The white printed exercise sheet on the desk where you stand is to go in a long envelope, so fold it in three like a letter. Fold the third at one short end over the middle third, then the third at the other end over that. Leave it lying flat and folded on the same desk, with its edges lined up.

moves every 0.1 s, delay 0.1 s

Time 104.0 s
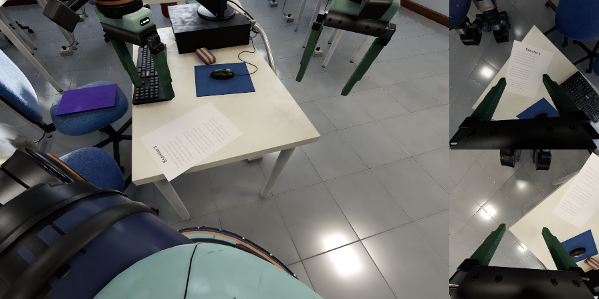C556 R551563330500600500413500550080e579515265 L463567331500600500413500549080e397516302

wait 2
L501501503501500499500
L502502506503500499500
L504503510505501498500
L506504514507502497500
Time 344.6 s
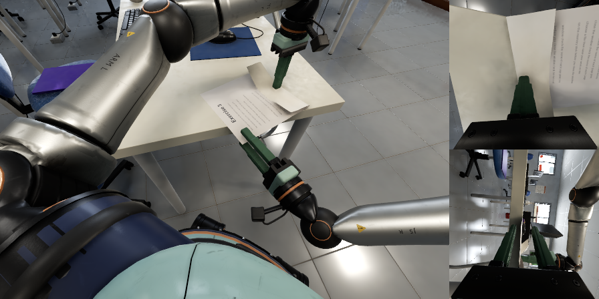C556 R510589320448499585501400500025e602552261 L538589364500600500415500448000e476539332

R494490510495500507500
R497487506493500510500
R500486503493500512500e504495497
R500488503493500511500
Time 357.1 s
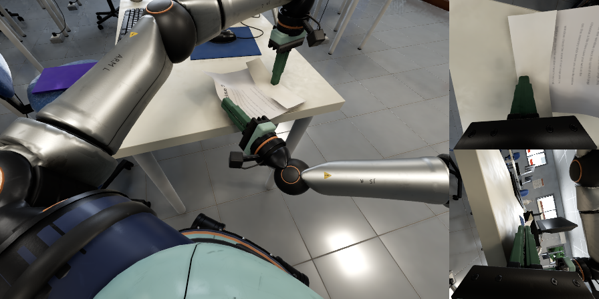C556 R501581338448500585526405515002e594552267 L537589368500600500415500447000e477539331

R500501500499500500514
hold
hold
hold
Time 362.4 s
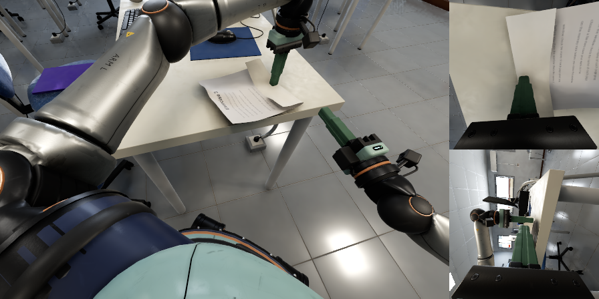C556 R558579329473499596500600501000e619578216 L536589368500600500409500459000e475539332

L495502497499510500500
L496502497499509500500
L497503498500508500500
hold
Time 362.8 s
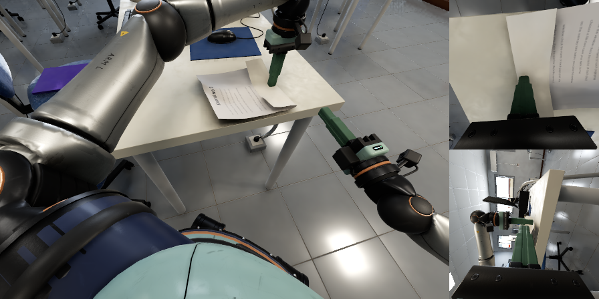C556 R558579329473499596500600501000e619578216 L534589367501600500404501472000e472540333

hold
hold
L500500500
hold
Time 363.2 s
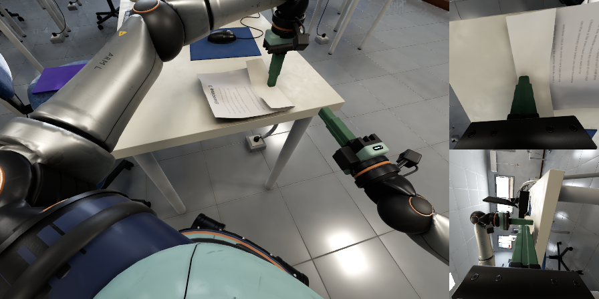C556 R558579329473499596500600501000e619577216 L534589367501600500404501473000e472539333

L499499500500500501500
L499498500
L500497500
L500497500
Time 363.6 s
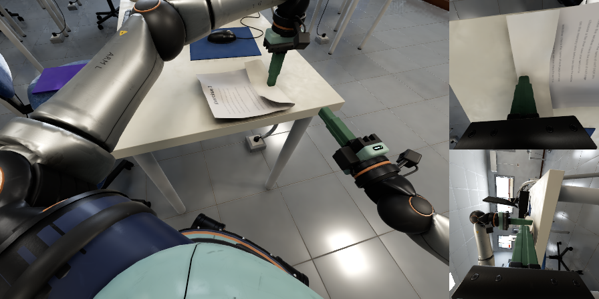C556 R558579329473499596500600501000e619577216 L534589366500600500404500473000e473539333

L500496500
L500496500
L500497500500500501500
hold
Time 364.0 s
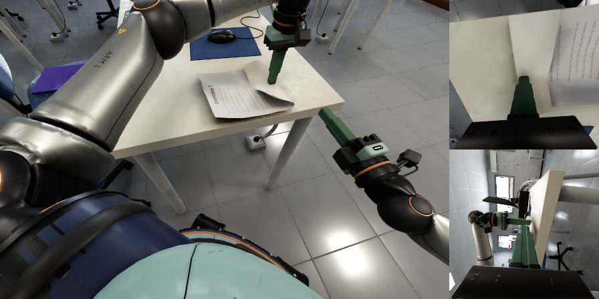C556 R558579329473499596500600501000e619577216 L534587366499600500404499473000e473538332

hold
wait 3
L499497500
L499494500
L500493500
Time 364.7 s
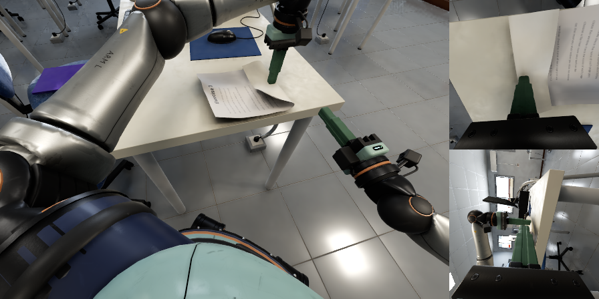C556 R558579329473499596500600501000e619577216 L534586366499600500404499473000e473537332

L501494500
L501493500
L500493500500501499500
L500493500
